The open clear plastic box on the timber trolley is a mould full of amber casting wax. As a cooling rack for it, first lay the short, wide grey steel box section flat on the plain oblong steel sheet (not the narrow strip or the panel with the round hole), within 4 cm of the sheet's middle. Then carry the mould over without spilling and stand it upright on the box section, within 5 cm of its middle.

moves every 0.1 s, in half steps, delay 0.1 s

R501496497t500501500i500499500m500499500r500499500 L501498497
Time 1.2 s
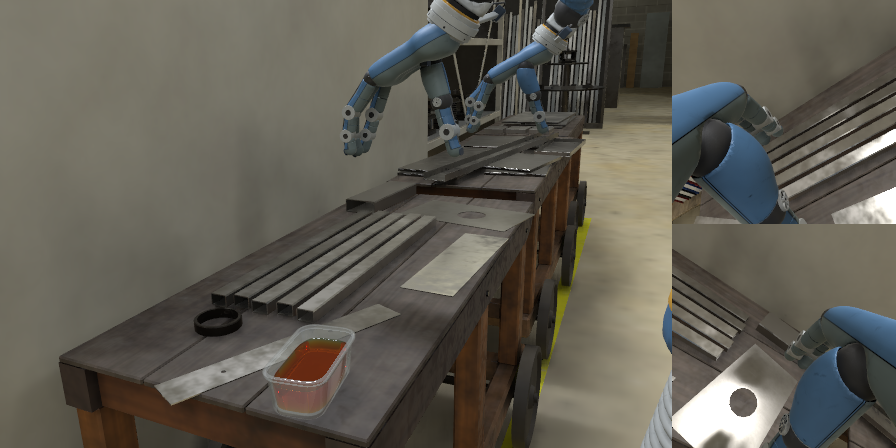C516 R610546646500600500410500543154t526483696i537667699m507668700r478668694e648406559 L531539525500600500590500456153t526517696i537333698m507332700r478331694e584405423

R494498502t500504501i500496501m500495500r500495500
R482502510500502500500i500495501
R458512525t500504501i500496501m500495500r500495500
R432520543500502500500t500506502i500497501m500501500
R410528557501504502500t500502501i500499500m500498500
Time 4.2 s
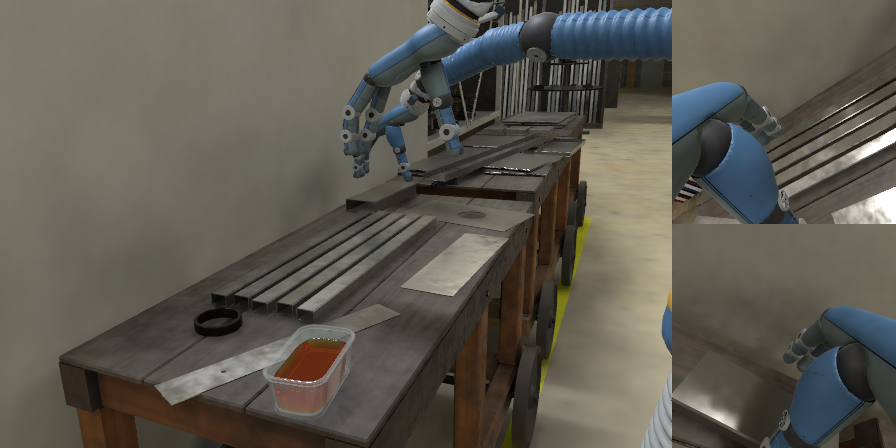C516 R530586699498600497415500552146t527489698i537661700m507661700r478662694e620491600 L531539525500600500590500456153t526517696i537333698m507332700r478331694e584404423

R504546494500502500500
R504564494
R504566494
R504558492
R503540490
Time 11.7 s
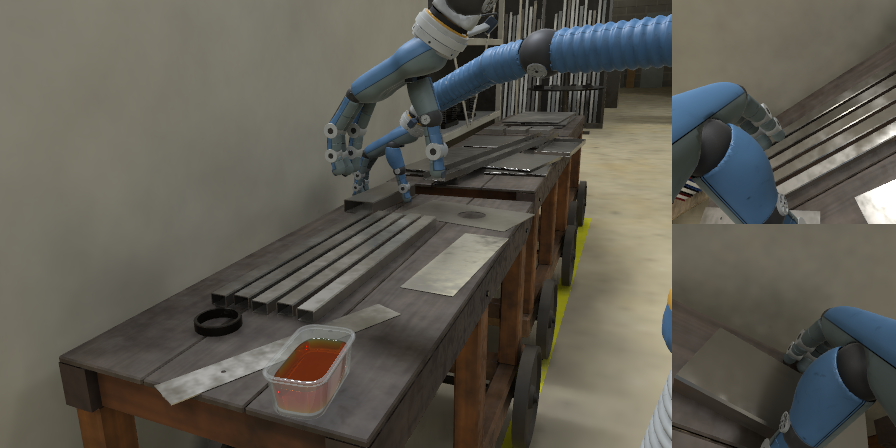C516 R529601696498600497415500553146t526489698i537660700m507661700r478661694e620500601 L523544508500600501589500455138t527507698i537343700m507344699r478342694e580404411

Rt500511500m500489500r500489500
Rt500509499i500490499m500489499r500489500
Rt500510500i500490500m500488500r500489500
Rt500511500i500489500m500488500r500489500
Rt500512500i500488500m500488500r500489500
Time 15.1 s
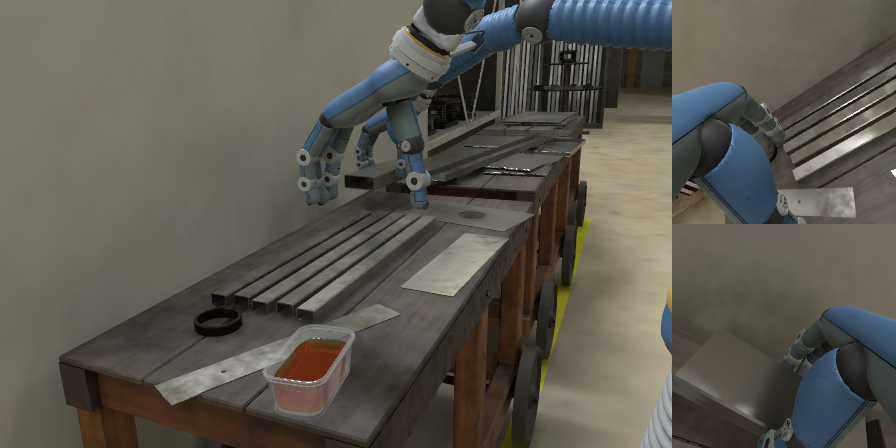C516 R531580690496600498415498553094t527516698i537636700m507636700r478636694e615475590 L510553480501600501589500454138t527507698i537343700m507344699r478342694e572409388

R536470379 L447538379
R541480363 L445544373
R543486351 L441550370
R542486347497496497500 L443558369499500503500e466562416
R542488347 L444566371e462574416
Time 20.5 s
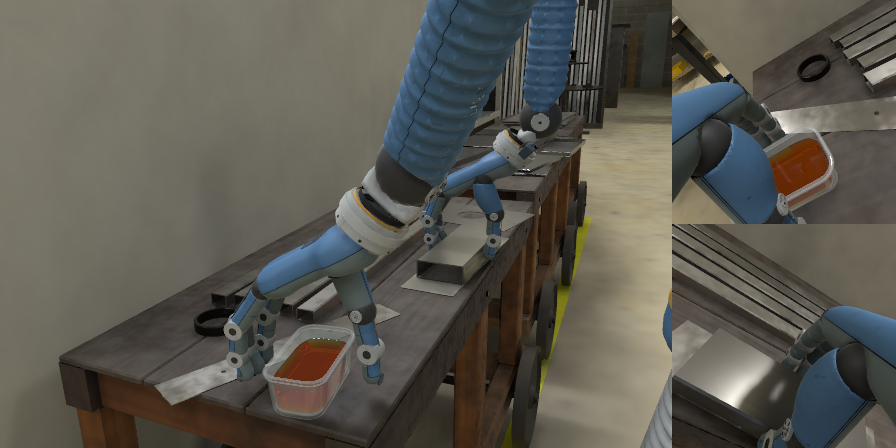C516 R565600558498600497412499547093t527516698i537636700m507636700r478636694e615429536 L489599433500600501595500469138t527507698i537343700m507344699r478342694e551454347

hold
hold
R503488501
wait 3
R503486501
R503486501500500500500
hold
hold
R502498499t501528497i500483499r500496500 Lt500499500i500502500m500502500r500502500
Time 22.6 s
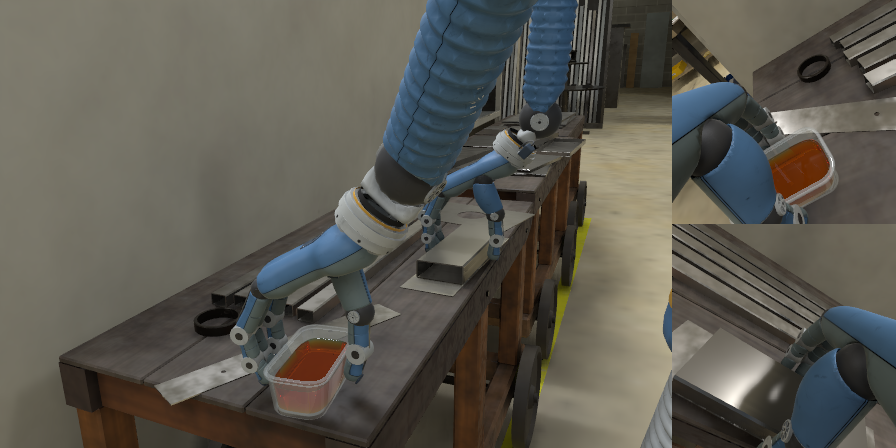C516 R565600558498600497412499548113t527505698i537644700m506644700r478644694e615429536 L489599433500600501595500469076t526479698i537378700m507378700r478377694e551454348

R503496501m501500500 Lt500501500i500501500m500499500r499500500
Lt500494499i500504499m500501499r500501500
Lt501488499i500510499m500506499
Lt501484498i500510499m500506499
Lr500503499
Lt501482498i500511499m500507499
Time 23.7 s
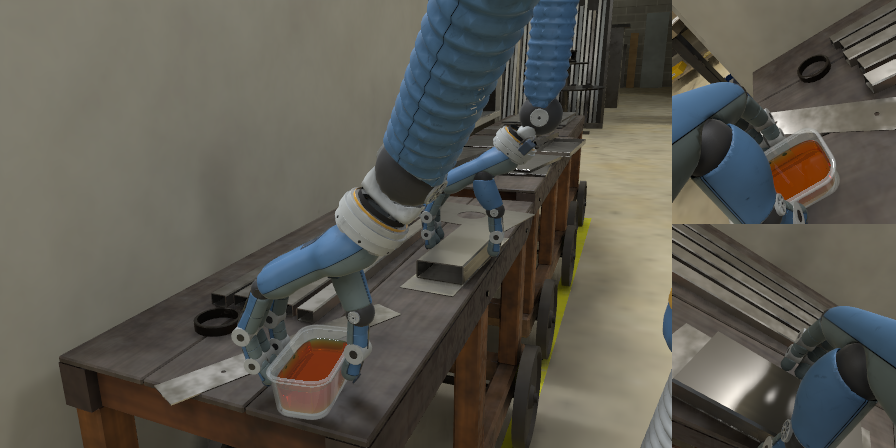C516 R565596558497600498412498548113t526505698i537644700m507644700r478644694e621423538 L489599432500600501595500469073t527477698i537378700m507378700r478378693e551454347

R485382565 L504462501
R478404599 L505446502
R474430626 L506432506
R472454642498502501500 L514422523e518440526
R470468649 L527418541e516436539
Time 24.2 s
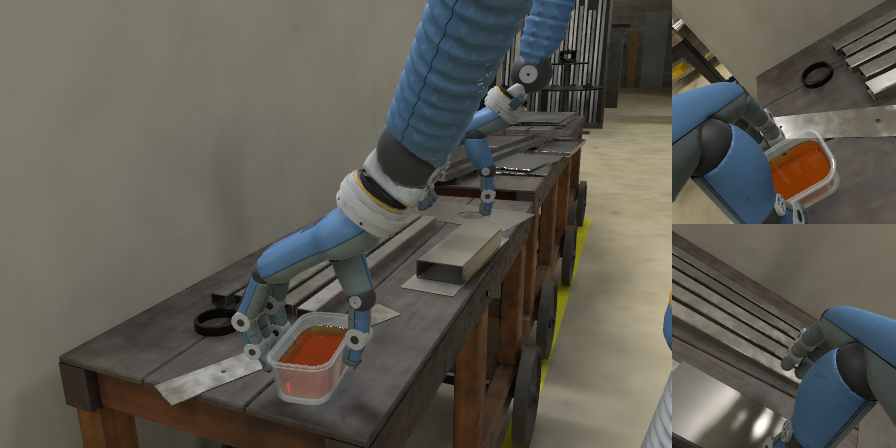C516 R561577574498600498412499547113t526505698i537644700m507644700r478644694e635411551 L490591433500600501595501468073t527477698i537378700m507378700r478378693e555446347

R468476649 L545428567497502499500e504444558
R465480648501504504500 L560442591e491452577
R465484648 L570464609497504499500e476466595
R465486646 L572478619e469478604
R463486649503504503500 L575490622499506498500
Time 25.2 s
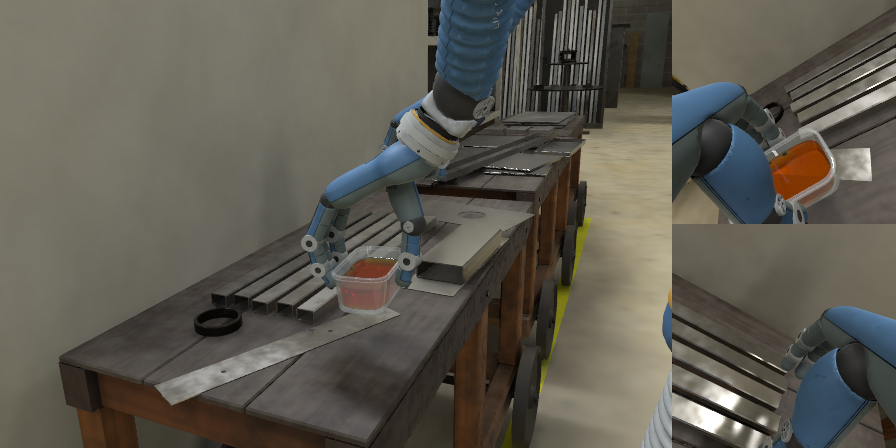C516 R546570633499600495413501549113t526505698i537644700m507644700r478644694e645425591 L514580473499600500593501464073t527477698i537378700m507378700r478378693e548436383

R488490555 L576492624502508499500e491502624
R492492526 L575492622504508499500
L574490620504508499500
L574490618504508499500
L574490618502508499500t499483498e511510615
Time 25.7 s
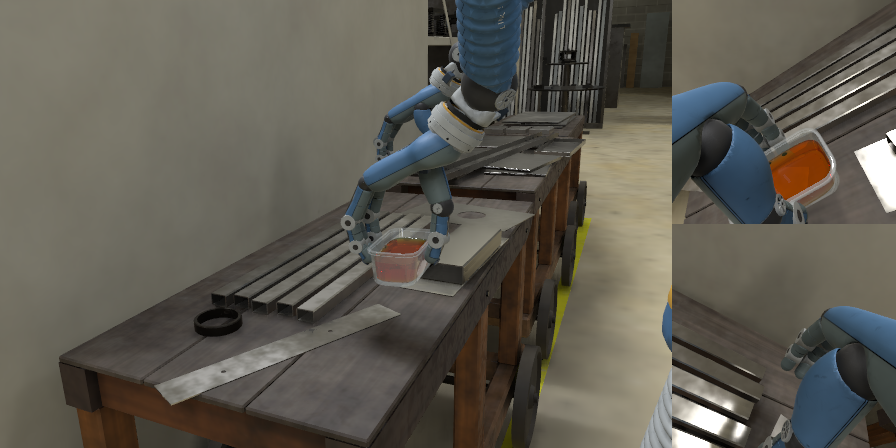C516 R544569643497600496414499550113t526505698i537644700m507644700r478644694e647427595 L529579498500600500592500460073t527477698i537378700m507378700r478378693e549434409

R501496496 L574490618502508499500e513514614
L574494620502508499500e516520611
L572496619504508501500e520520612
L574498618504508499500
L575498616504508499500
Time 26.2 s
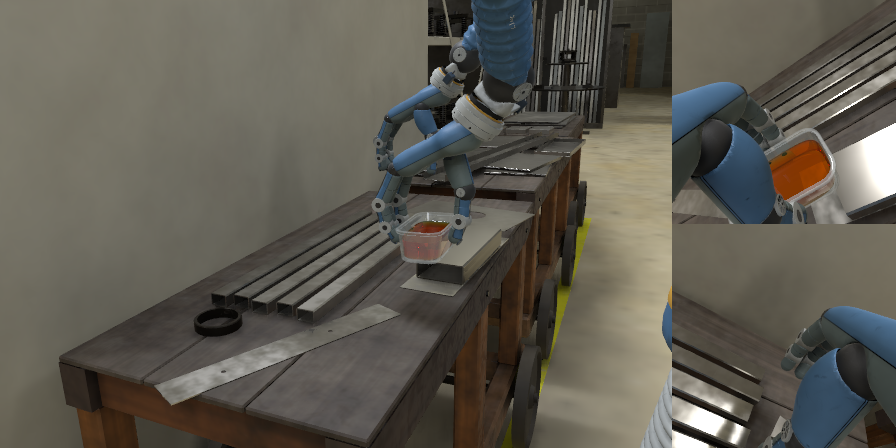C516 R544569643497600497414499550113t526505698i537644700m507644700r478644694e646427594 L543579523500600499590500456072t527477698i537379700m507378700r478378693e554436432

L573494616504508501500
L573494616e533532601
L567494612504506501500e533536592
L559494602
L551496584
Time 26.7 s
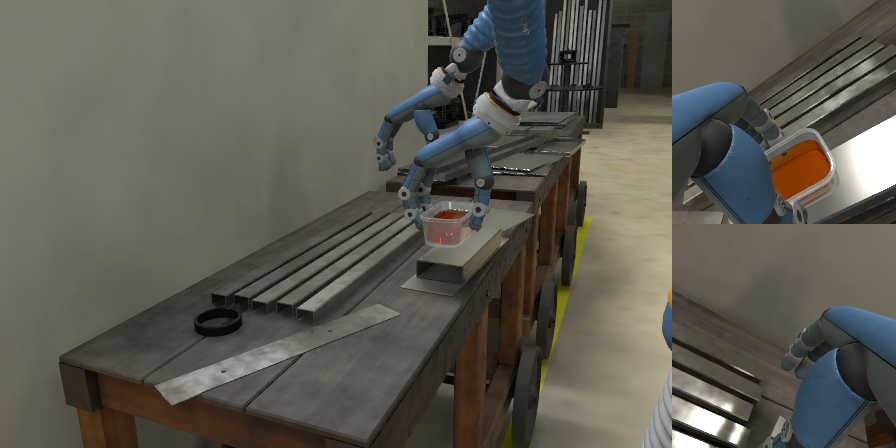C516 R544569643497600497414499550113t526505698i537644700m507644700r478644694e646427593 L558580547500600500588500452072t527477698i537379700m507379700r478378693e562440452

L542494566503504501500
L532494548
L521492535
L514494521
hold
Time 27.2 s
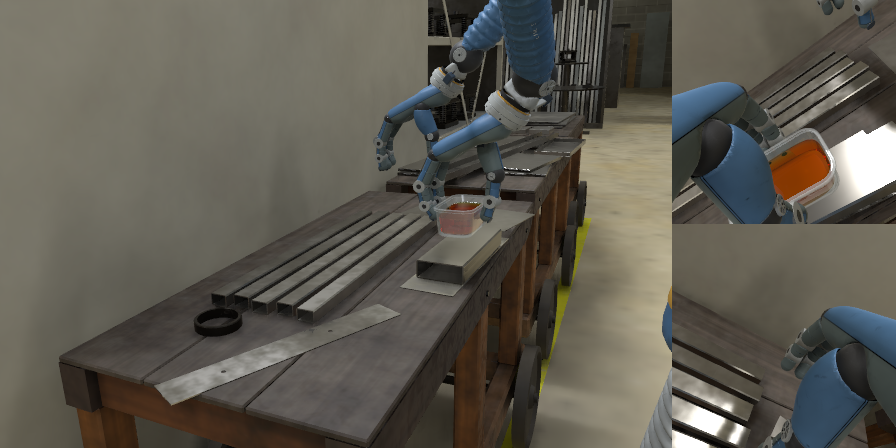C516 R544569643497600497414499550113t526505698i537644700m507644700r478644694e646427593 L565580560499600500587500451072t527477698i537379700m507379700r478378693e566443461

hold
hold
L501492496502500499500
hold
hold
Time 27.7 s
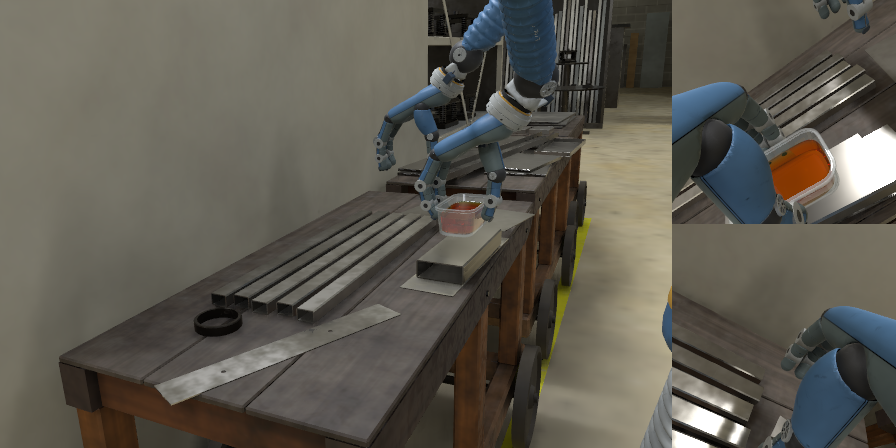C516 R544569643497600497414499550113t526505698i537644700m507644700r478644694e646427593 L566580560500600501587501451072t527477698i537379700m507379700r478378693e566443461

hold
R500494494 L499494496
L498494494
hold
hold
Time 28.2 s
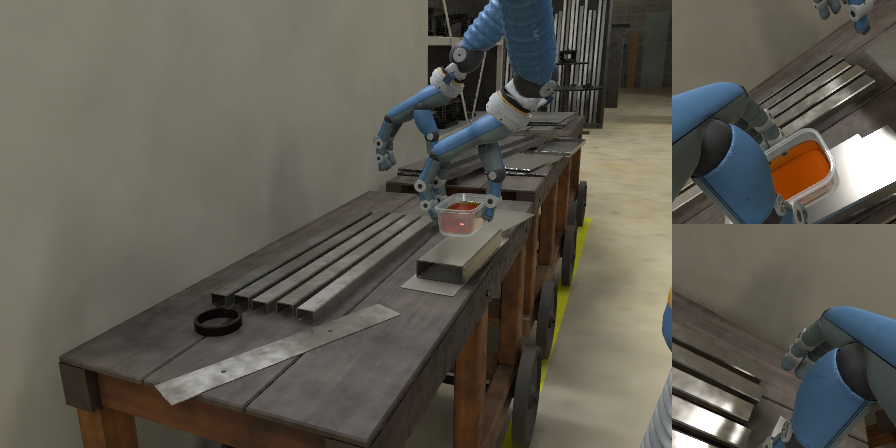C516 R544569643497600497414499550113t526505698i537644700m507644700r478644694e646427593 L565580560500600501587501451072t527477698i537379700m507379700r478378693e566443461

hold
L501494497
L501498497
L501504496
L502514493500502500500
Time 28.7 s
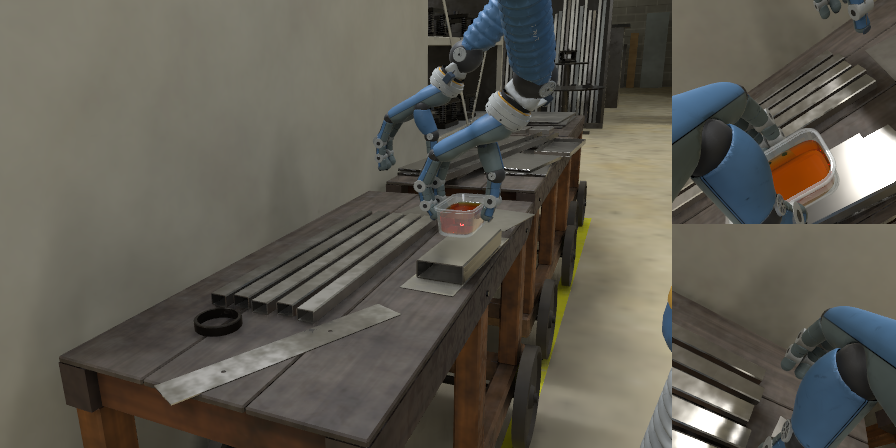C516 R544569643497600497414499550113t526505698i537644700m507644700r478644694e646427593 L565580560500600501587501451072t527477698i537379700m507379700r478378693e566443461

L501522491
L503528490
L504526492
L504522494
L502516495
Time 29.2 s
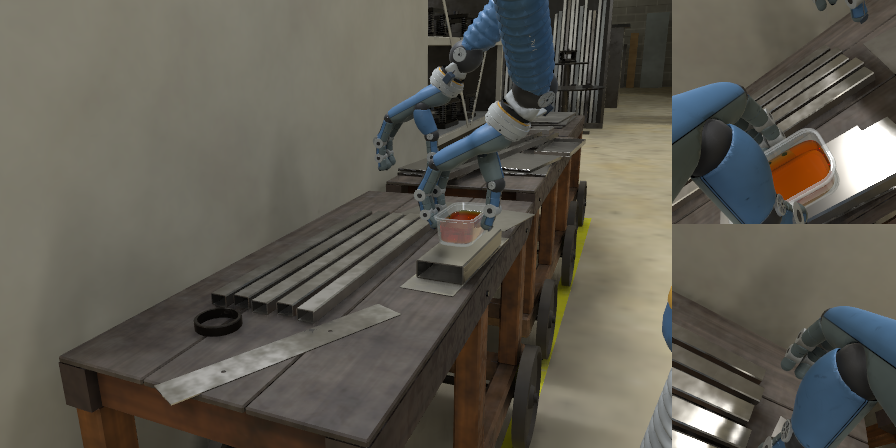C516 R544569643497600497414499550113t526505698i537644700m507644700r478644694e646427593 L565586559500600501587500450072t527477698i537379700m507379700r478378693e565447462

L501510496
L501504496
hold
hold
L501500497t499488499i500509499m500505499r500501500
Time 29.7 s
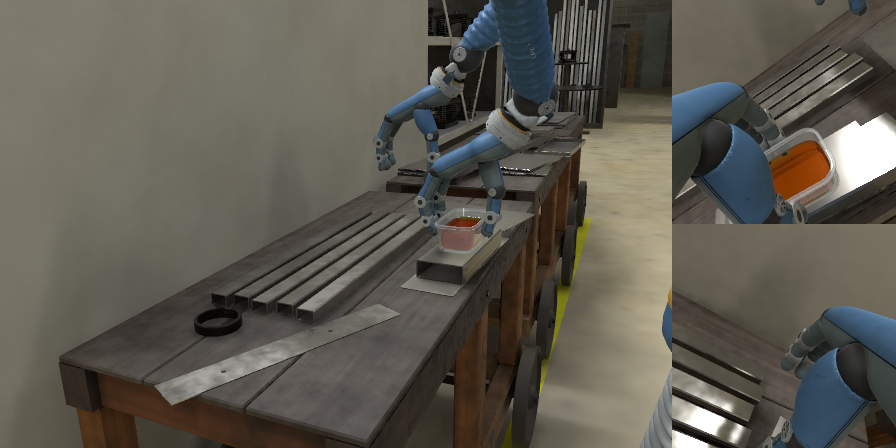C516 R544569643497600497414499550113t526505698i537644700m507644700r478644694e646427593 L565589559500600501587501450072t527477698i537379700m507379700r478378693e565448463

Lt500496500i500503500m500502500
Lt500501500i500499500m500499500r500499500
Lt500502500i500497500m500497500r500498500
Lt500502500i500496500m500496500r500496500
Lt500504500i500496500m500496500r500495500
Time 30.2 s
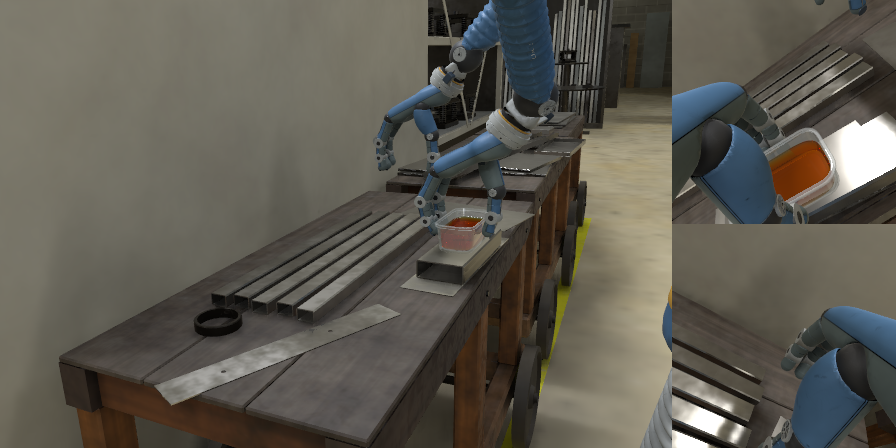C516 R544569643497600497414499550113t526505698i537644700m507644700r478644694e646427593 L565589559500600501587501450078t527480698i537376700m507376700r478376693e565448463

L501498497t500511500i500487500m500487500r500486500
Lt500517500i500480500m500480500r500480500
Lt500517500i500480500m500480500r500480500
Lt500509500
hold
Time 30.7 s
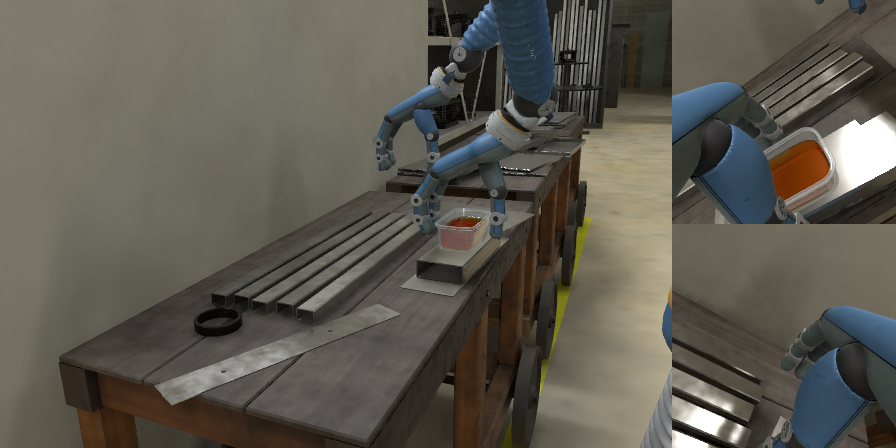C516 R544569643497600497414499550113t526505698i537644700m507644700r478644694e646427593 L565589559500600501587501450120t526499698i537352700m507353700r478352694e565448463

hold
L501494497m500499500
L501482497
L501462496
L501428496
L499400492500502500500
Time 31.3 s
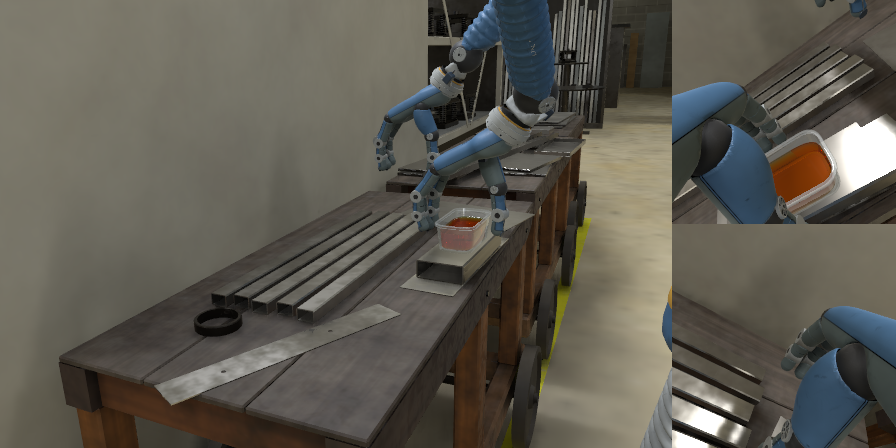C516 R544569643497600497414499550113t526505698i537644700m507644700r478644694e646427593 L565585559500600501587501450121t526499698i537352700m507351700r478351694e565445462

L488382477e496438440
L475378458
L460394434
L456412422
L459438427
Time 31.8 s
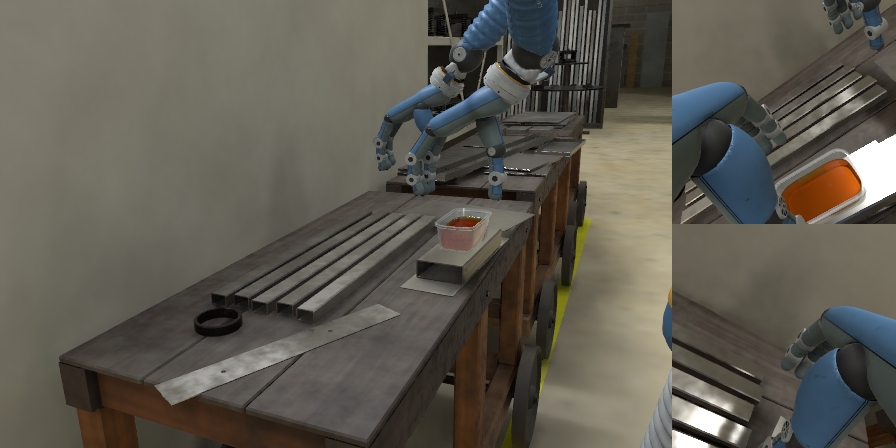C516 R544569643497600497414499550113t526505698i537644700m507644700r478644694e646427593 L560563551499600502586501449122t526499698i537352700m507351700r478351693e564431445

L470458445
R501496497 L482476468
hold
hold
hold
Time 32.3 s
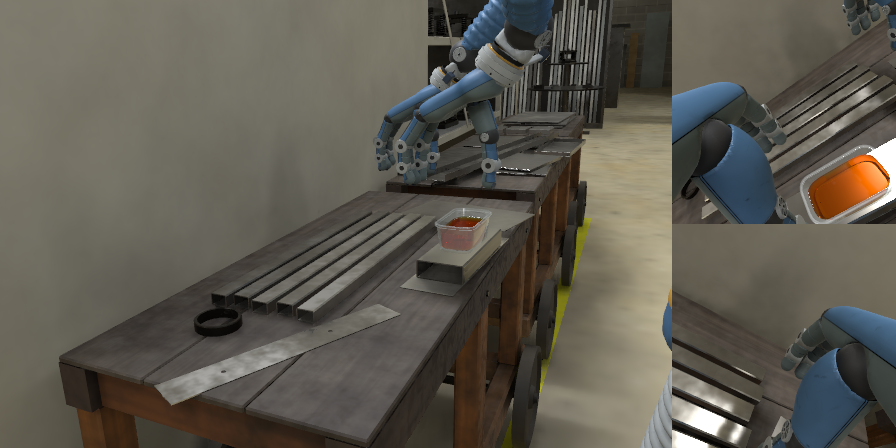C516 R544569643497600497414499550113t526505698i537644700m507644700r478644694e646427593 L556558544500600501586501449122t526499698i537352700m507351700r478351693e563427437

hold
hold
hold
hold
hold
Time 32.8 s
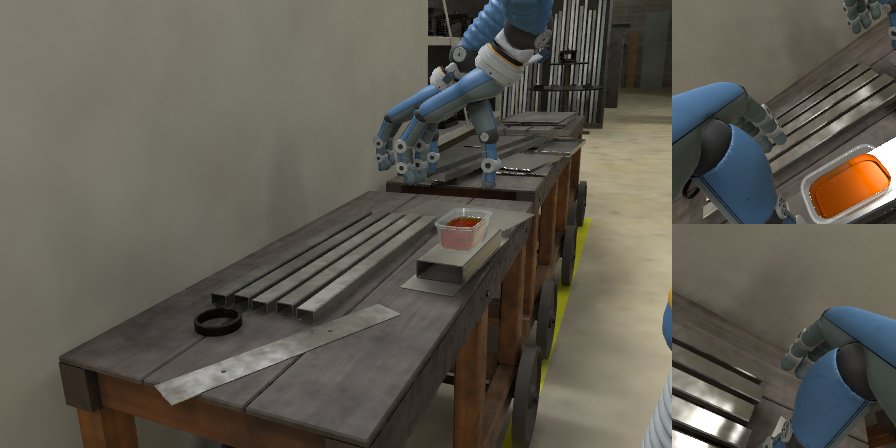C516 R543569642497600497414499550113t526505698i537644700m507644700r478644694e646427593 L556558544500600501586500449122t526499698i537352700m507351700r478351693e563427437

hold
hold
hold
hold
hold
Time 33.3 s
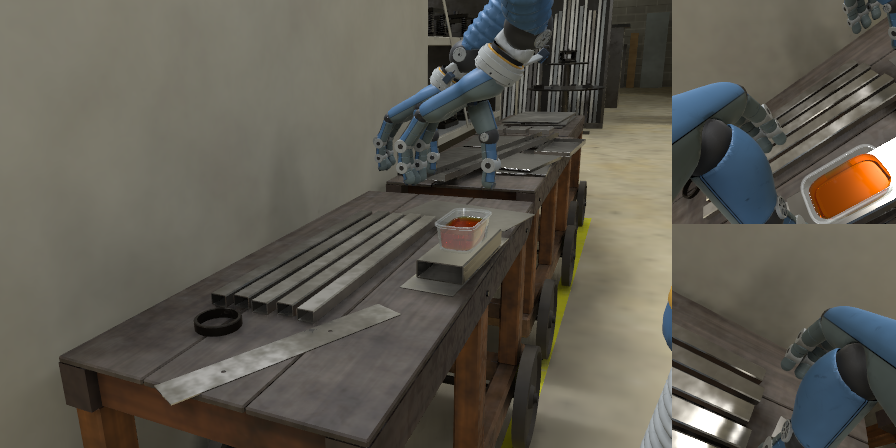C516 R543569643497600497414499550113t526505698i537644700m507644700r478644694e646427593 L556558544500600501586500449122t526499698i537352700m507351700r478351693e563427437

done
